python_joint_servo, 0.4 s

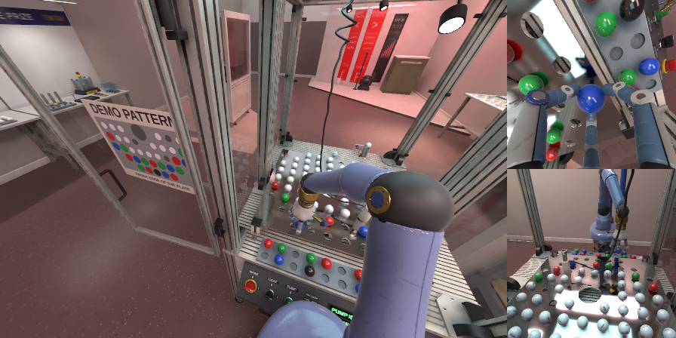R joints -4 29 18 107 -12 45 -91, 482 138 125, 0 0 -100, -49 87 0, 37, tips 0 -28 146, 23 13 146, -22 13 146. Torso joints 542. Base. Head 20 39. Camera 21 180 778, 73 27 -63, 34 -94 0
arm.servo_j([-0.063, 0.512, 0.316, 1.875, -0.217, 0.786, -1.593])
arm.gripper.move(0.037)
arm.move_thumb(0.000, -0.028, 0.146)
arm.move_index(0.023, 0.013, 0.146)
arm.move_middle(-0.022, 0.013, 0.146)
torso.move(0.542)
base.move(0.000, 0.000, 0.000)
head.move(0.351, 0.680)

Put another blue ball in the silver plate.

arm.servo_j([-0.092, 0.753, 0.296, 1.485, -0.252, 0.935, -1.626])
arm.gripper.move(0.023)
arm.move_thumb(0.000, -0.021, 0.144)
arm.move_index(0.014, 0.008, 0.142)
arm.move_middle(-0.012, 0.007, 0.142)
head.move(0.349, 0.682)
